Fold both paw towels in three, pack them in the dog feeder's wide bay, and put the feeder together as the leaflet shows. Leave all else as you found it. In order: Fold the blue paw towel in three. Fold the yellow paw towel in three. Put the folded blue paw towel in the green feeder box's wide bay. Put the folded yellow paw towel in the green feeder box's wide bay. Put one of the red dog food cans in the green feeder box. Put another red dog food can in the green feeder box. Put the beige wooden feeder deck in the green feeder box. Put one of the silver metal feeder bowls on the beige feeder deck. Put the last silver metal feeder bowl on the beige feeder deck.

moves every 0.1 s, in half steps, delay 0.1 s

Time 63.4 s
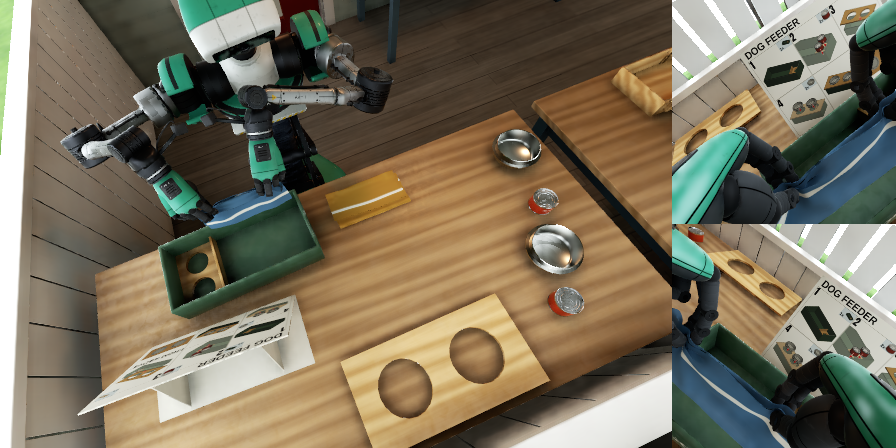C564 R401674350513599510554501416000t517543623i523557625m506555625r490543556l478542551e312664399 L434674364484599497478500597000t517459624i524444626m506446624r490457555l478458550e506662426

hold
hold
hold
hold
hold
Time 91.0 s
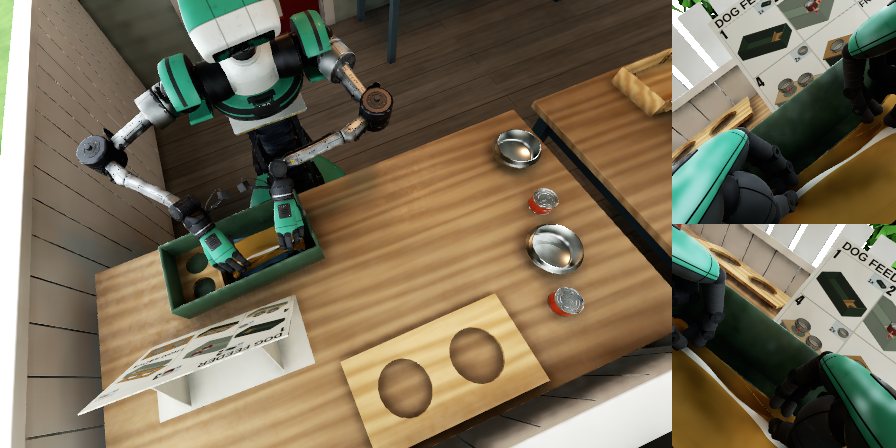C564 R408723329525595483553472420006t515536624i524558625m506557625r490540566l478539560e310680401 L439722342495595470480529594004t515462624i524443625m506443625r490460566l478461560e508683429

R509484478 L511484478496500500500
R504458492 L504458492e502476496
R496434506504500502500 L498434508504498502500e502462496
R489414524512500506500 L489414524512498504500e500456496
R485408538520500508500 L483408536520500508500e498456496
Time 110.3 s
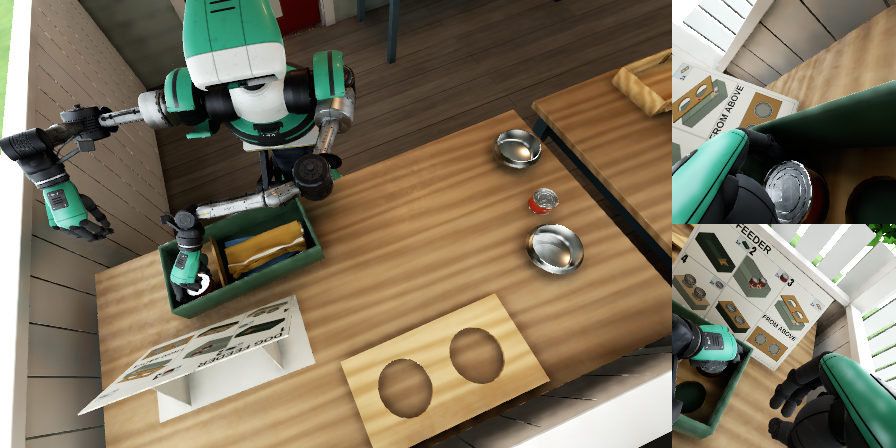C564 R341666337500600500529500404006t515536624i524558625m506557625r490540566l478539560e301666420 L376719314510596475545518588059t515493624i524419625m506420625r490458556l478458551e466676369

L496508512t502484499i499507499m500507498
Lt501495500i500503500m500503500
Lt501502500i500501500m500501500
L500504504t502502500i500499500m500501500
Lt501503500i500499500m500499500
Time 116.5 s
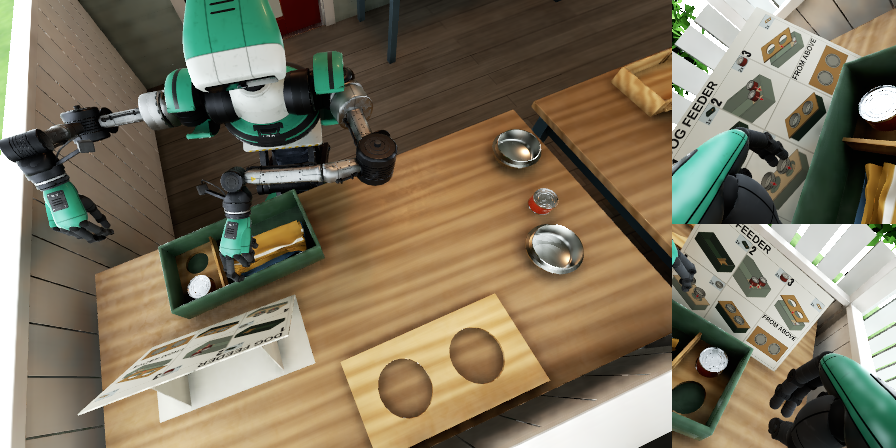C564 R341666337500600500529500404006t515536624i524558625m506557625r490540566l478539560e301666420 L424695325512597481529515595080t515501624i523406625m506406625r491460565l479460559e510662372

L605492524506488502500
L608494522506488500500
L608496522504490500500
L606496522504490500500t500501500i500499500m500499500e581504564
L606498522504488502500e576502572
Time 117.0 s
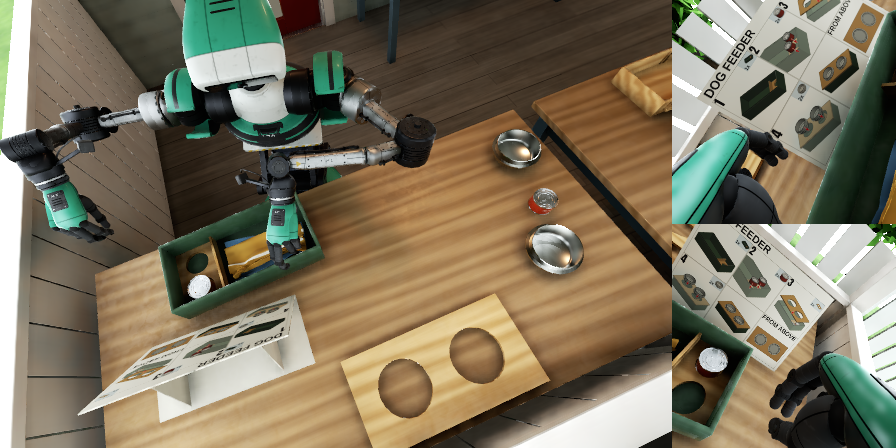C564 R341666337500600500529500404006t515536624i524558625m506557625r490540566l478539560e301666420 L452693331512598485519513597080t515501624i523406626m506405625r491460565l479460559e533664387

L606498522504488502500e570506578
L608498522504488502500e566508586
L605500524504488502500i500499500e558508589
L606500522504488502500e550508593
L606500522504490502500t500501500m500499500
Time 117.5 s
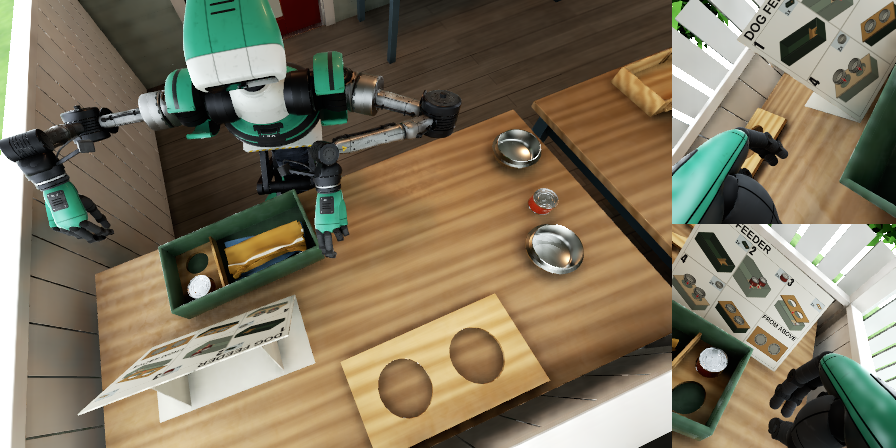C564 R341666337500600500529500404006t515536624i524558625m506557625r490540566l478539560e301666420 L481693337510599488508511599082t515502624i524404626m506405625r491460565l479460559e550666410

L606500522504490502500
L604500522504488502500
L604498522502488502500
L606500522502488502500i500499500
L606500522502488502500
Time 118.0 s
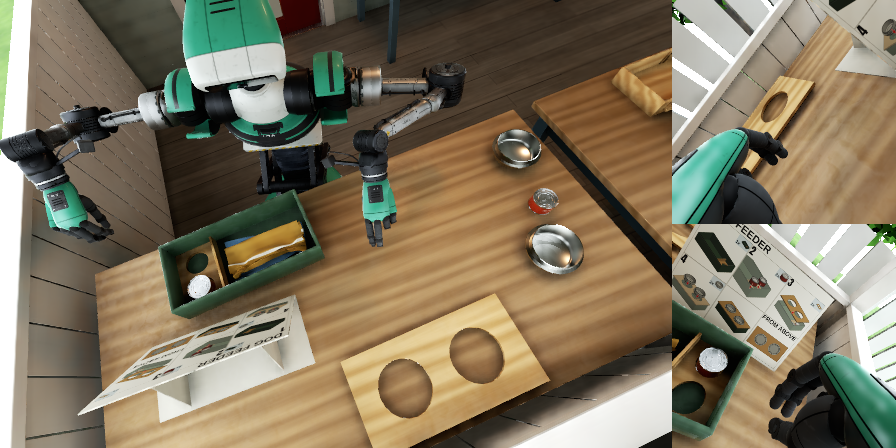C564 R341666337500600500529500404006t515536624i524558625m506557625r490540566l478539560e301666420 L509693343509599491498509600084t515503624i524404626m506404625r491460565l479460559e556668437

L606500522504490502500t500501500m500499500
L604500522504490502500e496508568
L604500522502488502500e493510558
L606500522502488502500e491506550
L606500522502490502500e491504546
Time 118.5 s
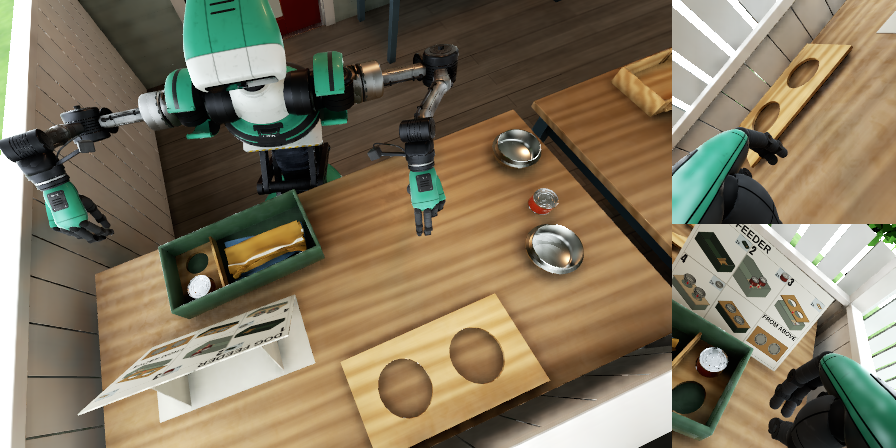C564 R341666337500600500529500404006t515536624i524558625m506557625r490540566l478539560e301666420 L537693349508600495487506599086t515504624i524403625m506403625r491460565l479460559e555669455

L606504522502490502500e491502538
L606506522502488502500i500499500m500499500e493506528
L604508522502488502500
L604510522500488502500t500501500
L604516522502488502500
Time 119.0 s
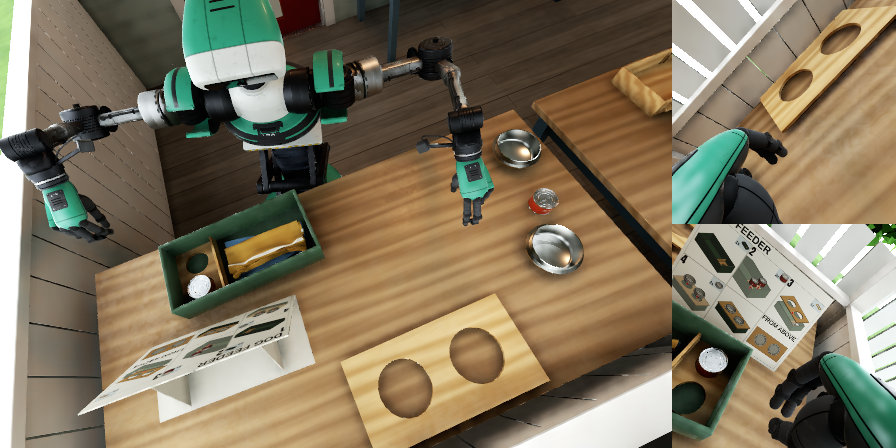C564 R341666337500600500529500404006t515536624i524558625m506557625r490540566l478539560e301665421 L565695355505600497477505597087t515504624i524402625m506402625r491460565l479460559e553670462

L604516522502490502500m500499500
L604516520502490502500
L604516522500488502500e502504492
L604518522500488502500e504506484
L604520522502490500500t500501500i500499500
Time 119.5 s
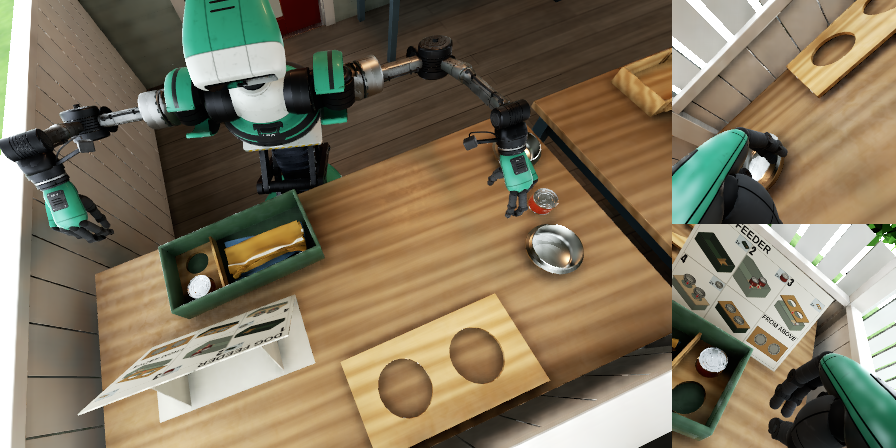C564 R341666337500600500529500404006t515536624i524558625m506557625r490540566l478539560e301666420 L593700361503600498467502595088t515505624i524402625m506402625r491460565l479460559e553671461

L602520520502490500500
L602522520500488502500m500499500
L602522522500488502500
L598522522502490502500
L582518516502492500500
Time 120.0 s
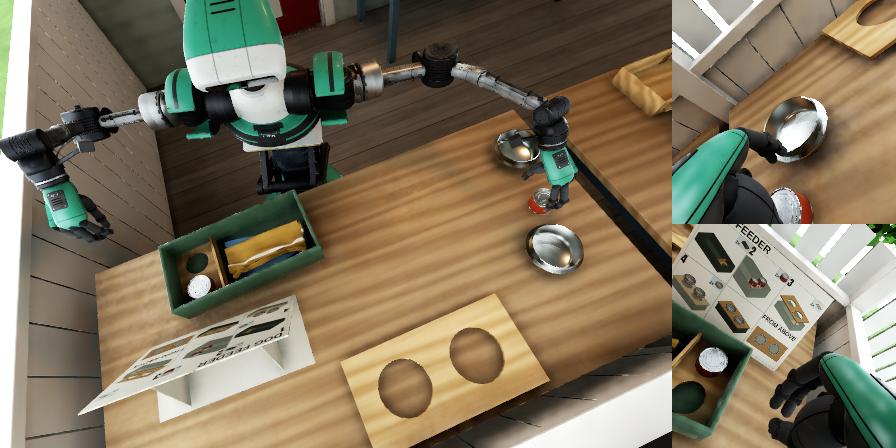C564 R341666337500600500529500404006t515536624i524558625m506557625r490540566l478539560e301666420 L620706367500600500459500591090t515506624i524401625m506401625r491460565l479460559e556670451

L562514511500494500500
L534506507500496498500
hold
hold
hold
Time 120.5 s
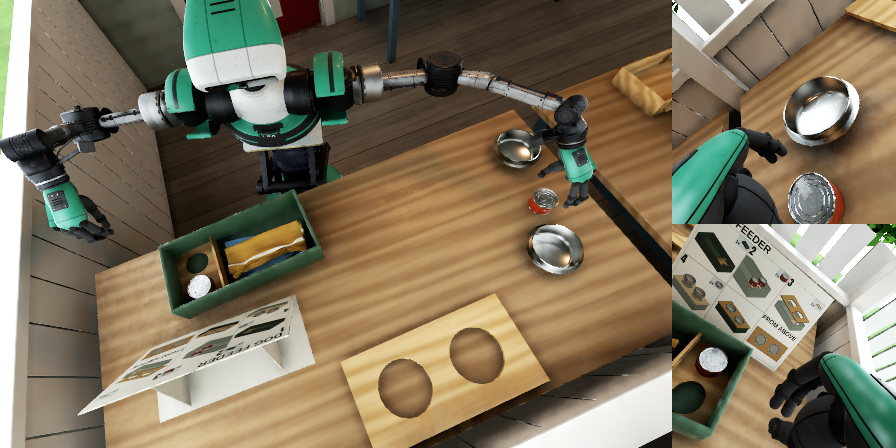C564 R341666337500600500529500404006t515536624i524558625m506557625r490540566l478539560e301666420 L629708369500600500456500590090t515506624i524401625m506401625r491460565l479460559e556670445

hold
hold
L500516500
L500532500
L500550500
L500558500
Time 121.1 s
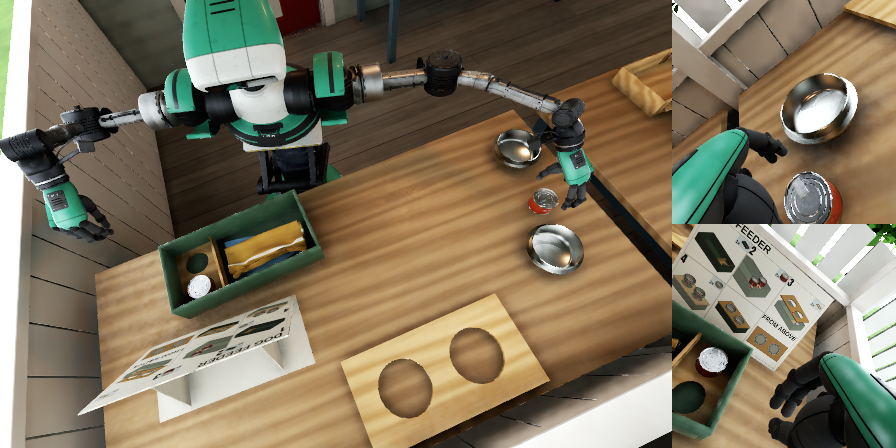C564 R341666337500600500529500404006t515536624i524558625m506557625r490540566l478539560e301666420 L629713369500600500456500590090t515506624i524401625m506401625r491460565l479460559e556670445

L500554502
L500540502
L500520500
hold
hold
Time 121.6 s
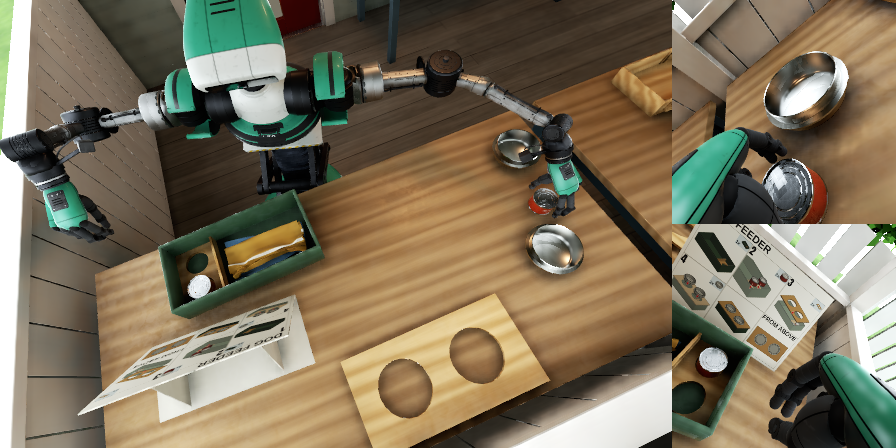C564 R341666337500600500529500404006t515536624i524558625m506557625r490540566l478539560e301666420 L629723369500600500456500590090t515506624i524401625m506401625r491460565l479460559e556671446

Lt500497500i500503500m500503500
L500500502t500494500i500505500m500505500
Lm500505500
Lt500495500i500504500m500505500
Lt500495500i500505500m500505500
Lt500495500m500505500
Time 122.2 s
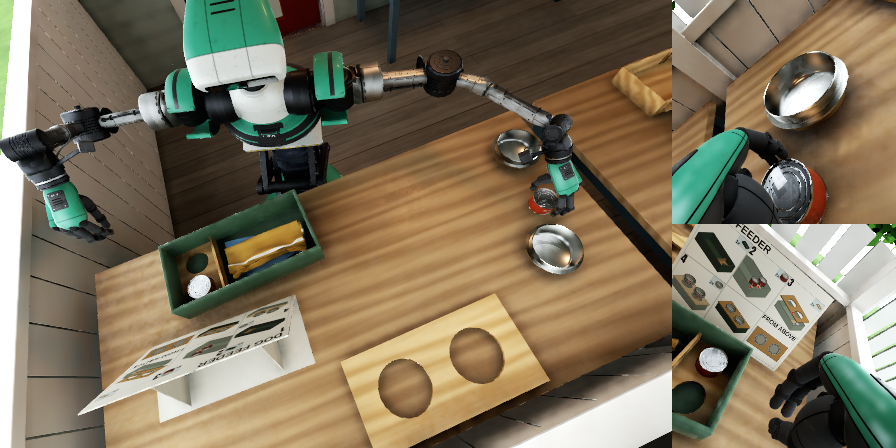C564 R341666337500600500529500404006t515536624i524558625m506557625r490540566l478539560e301666420 L629723369500600500456500590077t515499624i524407625m506407625r491460565l479460559e556671446

Lt500495500i500505500m500505500
Lt500495500i500505500m500505500
Lt500495500i500505500m500505500
Lt500495500i500505500m500505500
Lt500501500i500505500m500505500
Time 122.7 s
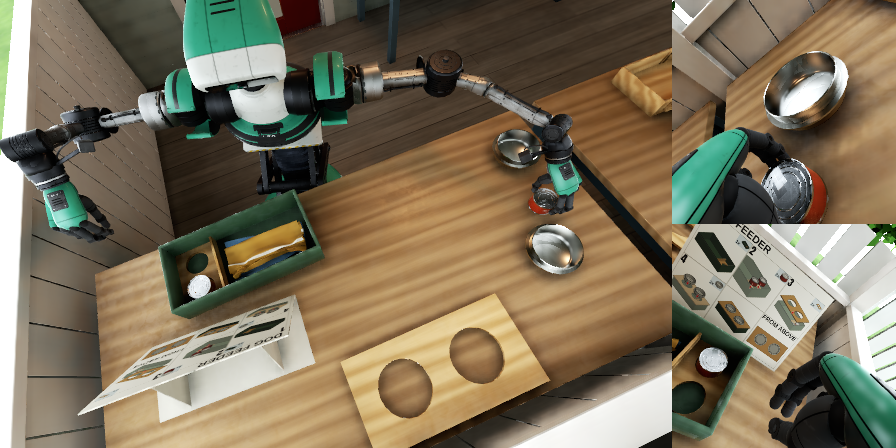C564 R341666337500600500529500404006t515536624i524558625m506557625r490540566l478539560e301666420 L629723369500600500456500590063t515493624i524415625m506415625r491460565l479460559e556671446

Lt500499500i500500499m501500500
Lt500491500i500503500m500503500
Lt501482499i500505500m500505499r500500497l500500498
Lt501477498i499509500m499509498
Lt501479498i499510500m500510498l501500497
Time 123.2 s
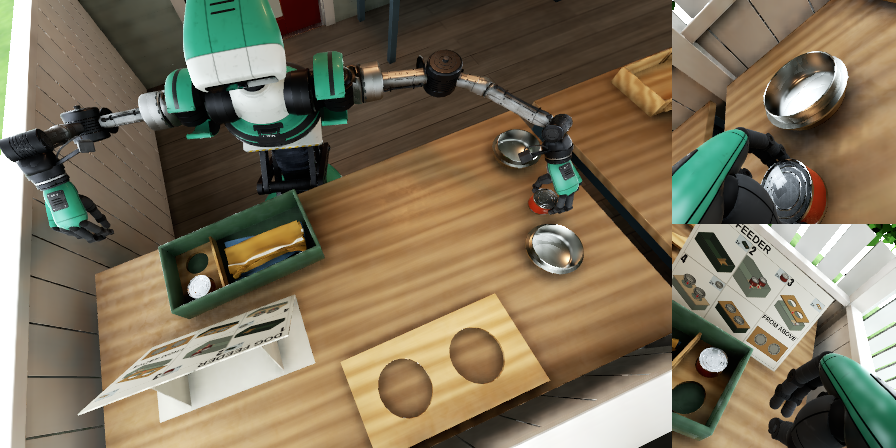C564 R341666337500600500529500404006t515536624i524558625m506557625r490540566l478539560e301666420 L629723369500600500456500590059t515490624i524415625m506416625r491460563l479460558e556671446

Lt501479497i499512499m500512498r500500497
Lm500511498l501499498
Lr499500497l500500498
L500494500r499500497l500500498
L498474500
L494450498r500499498l500499498
L470436495500504500500
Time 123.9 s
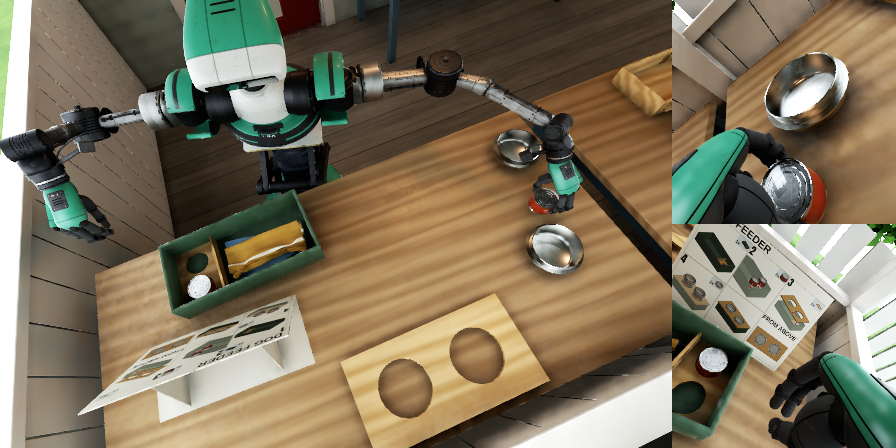C564 R341666337500600500529500404006t515536624i524558625m506557625r490540566l478539560e301666420 L629720369500600500456500590059t515490624i524416625m506417625r490460559l479460554e556670446

L440436491500506500500e495504542
L416442490500508500500r500499499l500499498
L404452488500510502500
L400458486500512502500
L398460484500512502500t502479497r500499499
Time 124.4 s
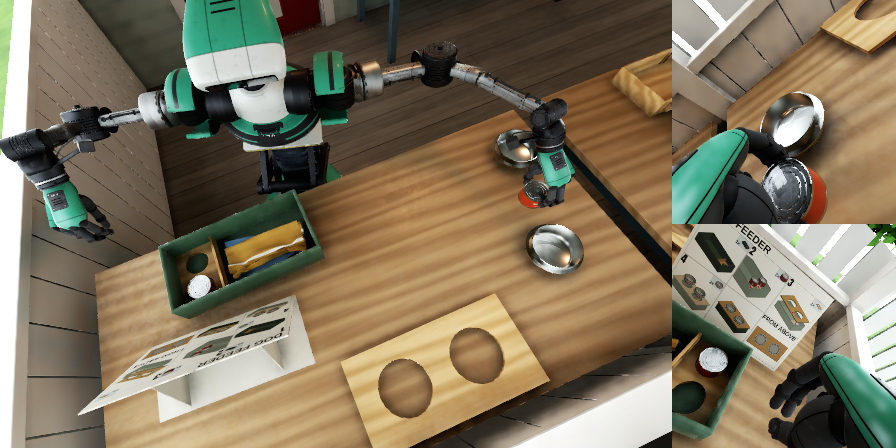C564 R341666337500600500529500404006t515536624i524558625m506557625r490540566l478539560e301666420 L610705366500600500462500592059t515490624i524416625m506417625r490459557l478458551e554670458

L396462486500512502500
L396462486500512502500
L396464486500512502500r499499499
L396466484500512502500e498504506
L394468484500512502500e500506500
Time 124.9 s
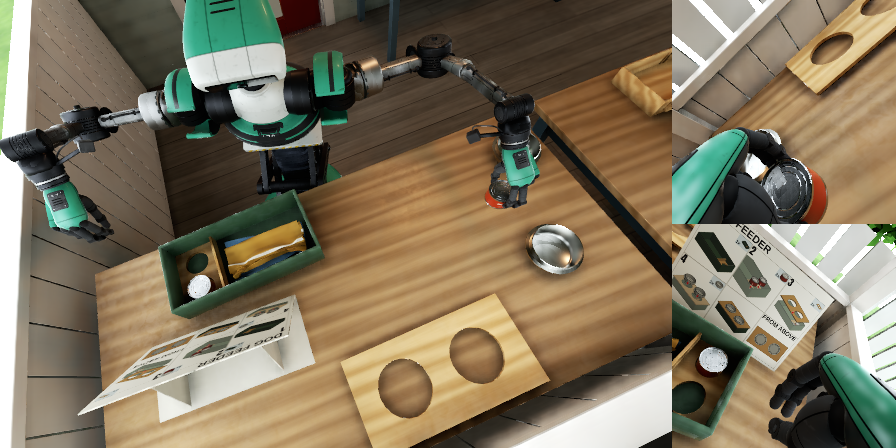C564 R341666337500600500529500404006t515536624i524558625m506557625r490540566l478539560e301666420 L583695362501600500472500596059t515490624i524416625m506417625r490458556l478458551e552670464

L394470484500512502500e502502492
L392476484502512502500e504498488
L392480486500514502500
L392484486500514502500
L392490484500512502500
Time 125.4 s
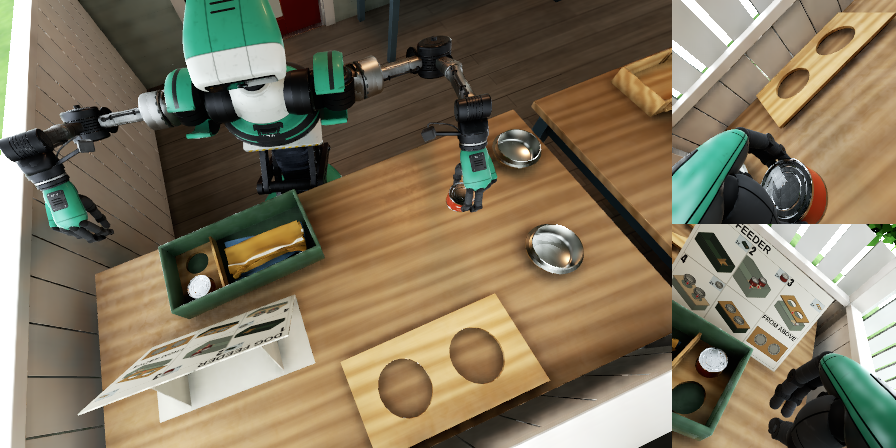C564 R341666337500600500529500404006t515536624i524558625m506557625r490540566l478539560e301665420 L554689358500600500483501599059t515490624i524416625m506417625r489457556l478458551e553670461

L392492484500512500500
L392496484500512500500
L392498486500512502500
L392498486500512502500
L392498484500512500500
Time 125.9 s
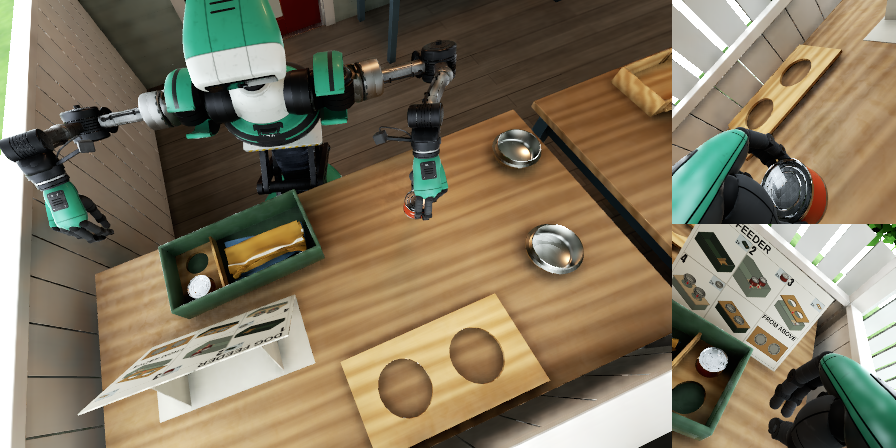C564 R341666337500600500529500404006t515536624i524558625m506557625r490540566l478539560e301665420 L528688354500600500493500600059t515490624i524416625m506417625r489457556l478458551e555668454

L392498484500512500500
L392498484500512500500
L392498486500512500500
L394498486500514502500
L394498484500514502500e482492404
